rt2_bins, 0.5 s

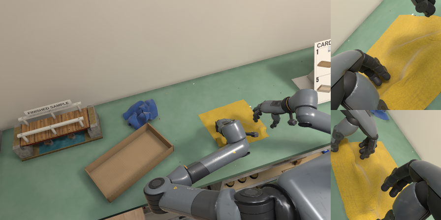R 440 -135 83, 0 0 -100, 87 50 0, 52, tips 17 12 124, 27 81 125, 6 81 125, -16 81 121. L 475 25 24, -1 1 -100, -94 34 1, 58, tips 17 -10 124, 27 -83 125, 6 -84 125, -16 -84 121. Camera -50 464 1027, 60 -19 -77, -38 -92 -7

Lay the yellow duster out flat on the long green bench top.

0 128 128 128 128 128 128 116 128 128 128 128 128 128 128 128 128 128 128 128 128 128 119 128 128 128 100 128 128 128 128 128 128 128 128 128 128 128 128
